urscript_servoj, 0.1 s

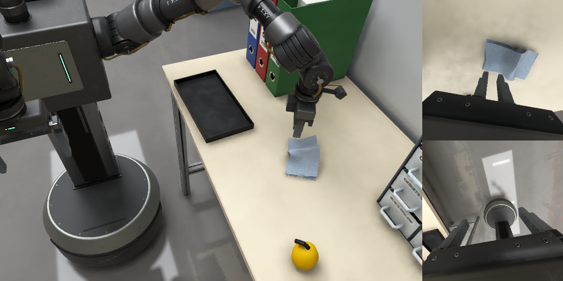R joints 149 -12 -136 78 -38 68 -172, 504 14 251, 0 0 -100, 0 -100 0, 110. L joints -36 133 1 75 -54 43 -15, 474 647 74, 0 0 -100, 87 -50 0, 20. Torso joints 590. Camera 1011 196 769, -62 22 -75, 34 94 0
servoj([2.6072, -0.2021, -2.3658, 1.3622, -0.6651, 1.1814, -3.0011]) # right
rq_move(0) # right
servoj([-0.6370, 2.3287, 0.0130, 1.3154, -0.9457, 0.7572, -0.2600]) # left
rq_move(208) # left
set_torso([0.590])

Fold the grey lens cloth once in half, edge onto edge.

servoj([2.6052, -0.2034, -2.3658, 1.3611, -0.6649, 1.1809, -3.0004]) # right
servoj([-0.7104, 2.4107, 0.0087, 1.1700, -0.9460, 0.8959, -0.2932]) # left
